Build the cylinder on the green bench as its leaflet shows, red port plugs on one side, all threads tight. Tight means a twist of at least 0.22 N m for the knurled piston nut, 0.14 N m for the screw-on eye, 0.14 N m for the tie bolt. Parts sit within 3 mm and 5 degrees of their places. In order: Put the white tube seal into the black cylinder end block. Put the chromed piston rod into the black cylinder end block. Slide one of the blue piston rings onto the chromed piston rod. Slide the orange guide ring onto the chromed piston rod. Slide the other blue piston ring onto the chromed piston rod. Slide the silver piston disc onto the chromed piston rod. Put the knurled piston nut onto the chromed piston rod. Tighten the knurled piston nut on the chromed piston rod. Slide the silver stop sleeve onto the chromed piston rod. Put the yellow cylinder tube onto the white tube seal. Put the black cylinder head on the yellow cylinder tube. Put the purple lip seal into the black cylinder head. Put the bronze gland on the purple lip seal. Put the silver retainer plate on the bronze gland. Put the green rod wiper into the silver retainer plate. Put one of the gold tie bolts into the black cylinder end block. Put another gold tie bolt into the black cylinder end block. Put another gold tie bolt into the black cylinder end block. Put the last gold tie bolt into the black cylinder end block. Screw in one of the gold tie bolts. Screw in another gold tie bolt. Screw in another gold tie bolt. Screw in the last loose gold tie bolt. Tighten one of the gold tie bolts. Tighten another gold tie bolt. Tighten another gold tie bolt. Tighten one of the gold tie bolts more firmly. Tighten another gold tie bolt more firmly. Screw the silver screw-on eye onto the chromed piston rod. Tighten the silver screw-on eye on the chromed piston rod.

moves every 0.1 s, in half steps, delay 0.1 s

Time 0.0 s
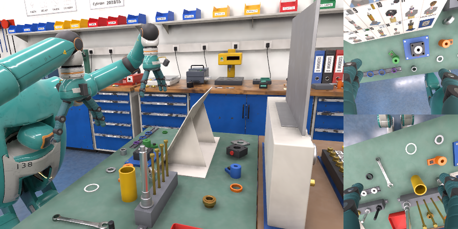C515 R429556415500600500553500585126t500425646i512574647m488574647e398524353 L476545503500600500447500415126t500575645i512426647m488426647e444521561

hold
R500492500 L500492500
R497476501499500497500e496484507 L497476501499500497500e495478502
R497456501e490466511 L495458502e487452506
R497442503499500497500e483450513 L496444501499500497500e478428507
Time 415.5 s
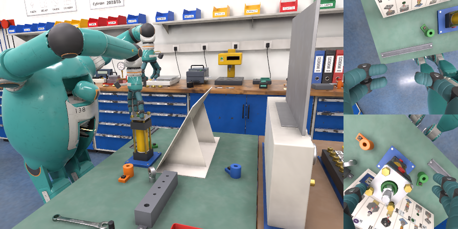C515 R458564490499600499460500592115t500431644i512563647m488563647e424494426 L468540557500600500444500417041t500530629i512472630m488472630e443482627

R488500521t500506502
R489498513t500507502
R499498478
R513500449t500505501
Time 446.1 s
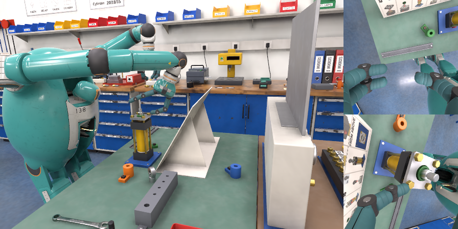C515 R476566489454589498411454497082t500505637i512604628m488604628e436511458 L469540557500600500444500417041t500530629i512472630m488472630e443482627

R486500497500500500500t500503497
R481502500t500506493
R477502500t500508492
R476504496t500513490
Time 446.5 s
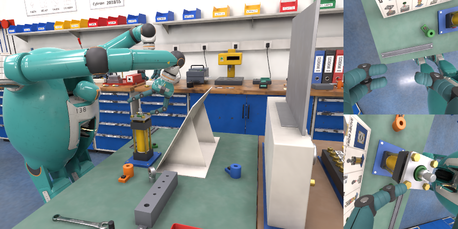C515 R475566489455589499411455497086t500501637i512604628m488604628e435510454 L469540557500600500444500417041t500530629i512472630m488472630e443482627

R475506494t500519486
R475506494t500522484
hold
hold
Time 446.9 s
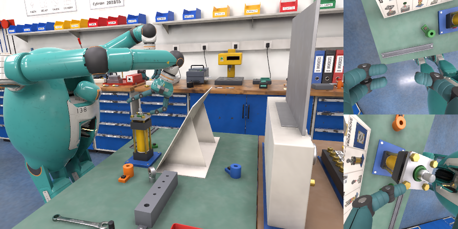C515 R474566489456590499410456498087t500500636i512604628m488604628e435510451 L470540557500600500444500417041t500530629i512472630m488472630e443482627

hold
R473506493t500521485
R473506493498500506500
R472506490498514506500
R472506490499528504500
R471506492499532504500
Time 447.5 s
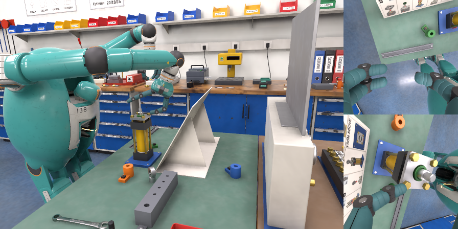C515 R474566489456590501410456503086t500501637i512604628m488604628e435510450 L470540557500600500444500417041t500530629i512472630m488472630e443482627

R470506494500534506500
R470506496500534506500e490502454
R469504498501534504500
R468504502501534504500t500520485
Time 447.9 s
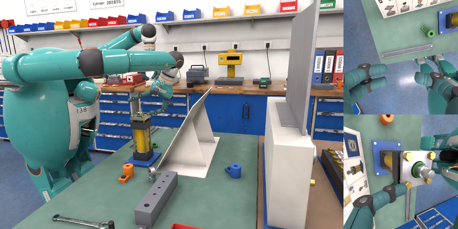C515 R474566488458590514415455527085t500502636i512604628m488604628e433510442 L470540557500600500444500417041t500530629i512472630m488472630e443482627

R467504504501532504500t500520485
R468502508501532504500
R469502511501530504500t500520485
R470502513501518504500
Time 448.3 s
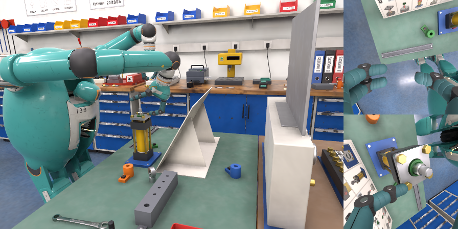C515 R474566487463590525425456550084t500503636i512604628m488604628e431510433 L470540557500600500444500417041t500530629i512472630m488472630e443482627

Rt500520485
hold
Rt500520485
hold
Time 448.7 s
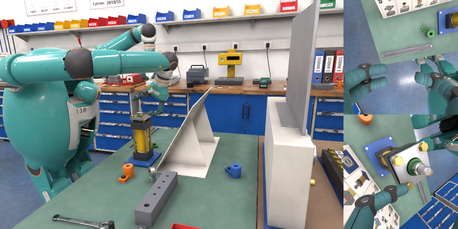C515 R474566487466590528431456557083t500504636i512604628m488604628e430510430 L469540557500600500444500417041t500530629i512472630m488472630e443482627

R471500518502498505500t500520484
R470500519502510505500t500521483
R470500521501524503500e486494472
R469500523501530503500e484492467
R470500526503530503500e485496470
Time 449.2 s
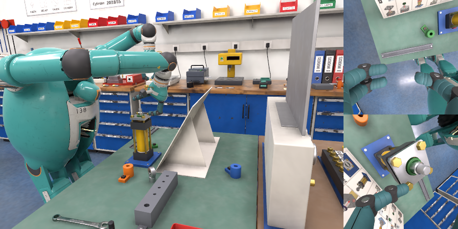C515 R473566486469590532438456565082t500504636i512604628m488604628e428510427 L469540556500600500444500417041t500530629i512472630m488472630e443482627

R472500526503516503500
R473500529503502503500t500521483
hold
hold
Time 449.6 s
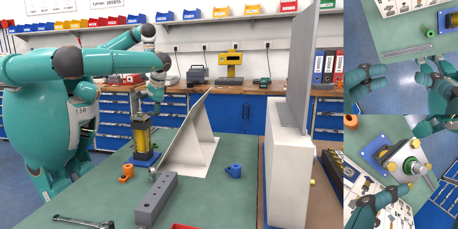C515 R473566486475590537449455574082t500505636i512604628m488604628e426509422 L469540556500600500444500417041t500530629i512472630m488472630e443482627

hold
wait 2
R473498531503512503500
R473498531503526503500
R475498531503532503500
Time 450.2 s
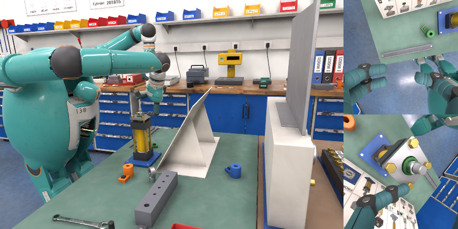C515 R473566486476589538453455576082t500505636i512604628m488604628e425509421 L469540556500600500444500417041t500530629i512472630m488472630e443482627

R476498534503532503500
R478496535504532501500
R479496537504530501500e486486485
R481496538504518501500
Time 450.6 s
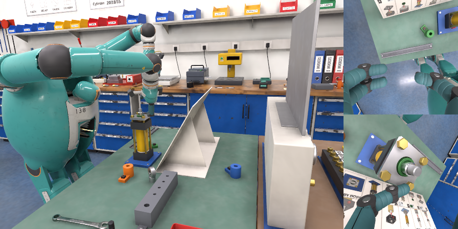C515 R472567485489589544478455586081t500506635i512604628m488604628e421508414 L469540556500600500444500417041t500530629i512472630m488472630e443482627

hold
Rt500520483
hold
hold
R490496528
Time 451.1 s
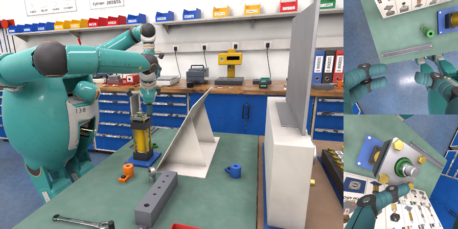C515 R471566485491589544483455588081t500506636i512604628m488604628e419506413 L469540556500600500444500417041t500530629i512472630m488472630e443482627

R495496520502496501500
R500494513
R502490505t500517485
R504484499502494501500t500513488
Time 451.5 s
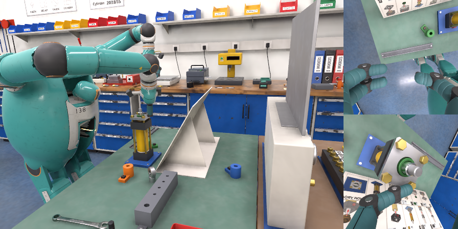C515 R472566484490589544482455587074t500512632i512604628m488604628e419507413 L469540557500600500444500417041t500530629i512472630m488472630e443482627

R507484485500490500500t500496503
R512488477500474500500t500486512
R518492472500456500500t500484513
R513496473500440500500t500488510e531508544
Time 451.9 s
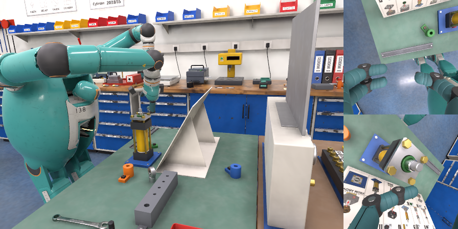C515 R473563481484589543469454583073t500514630i512604628m488604628e420507414 L469540557500600500444500417041t500530629i512472630m488472630e443482627

R506498475500432500500e531504551
R499500478498434499500
R491502484498440499500
R488508492500458500500
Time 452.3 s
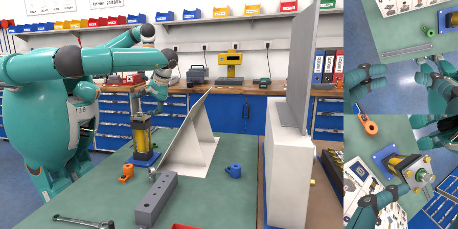C515 R474563476465589530434454559082t500505638i512604628m488604628e426509424 L469540557500600500444500417041t500530629i512472630m488472630e443482627

R490514499500476500500t500500499
hold
R497504501
R500500500500500500500
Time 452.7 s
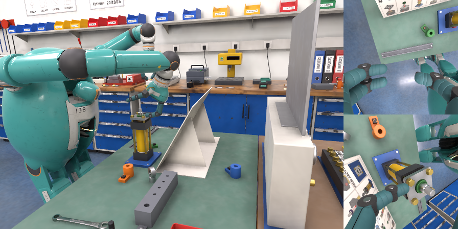C515 R472565475461589525425454547082t500505637i512604628m488604628e428510427 L469540557500600500444500417041t500530629i512472630m488472630e443482627

R500500500
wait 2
R499502497498504499500
R497504497498508499500
R494504498500510500500
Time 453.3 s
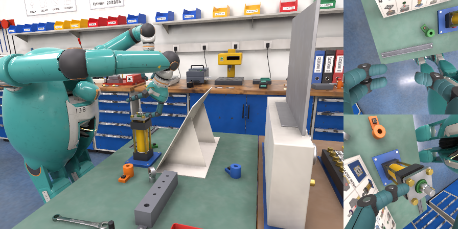C515 R472565475461589525426454548082t500505637i512604628m488604628e428510427 L469540557500600500444500417041t500530629i512472630m488472630e443482627

R494502500502508501500
R495502502500506500500
R494502504
R490500505
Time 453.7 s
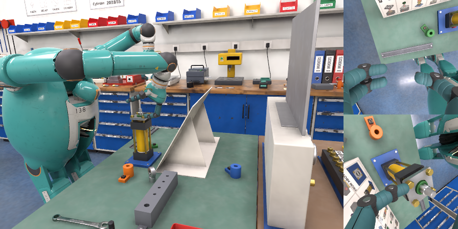C515 R471566475463589527429454553082t500505637i512604628m488604628e427511424 L469540557500600500444500417041t500530629i512472630m488472630e443482627

R487500508t500502498
R482504511t500506494e496494492
R477506513t500508492
R472506514t500512490
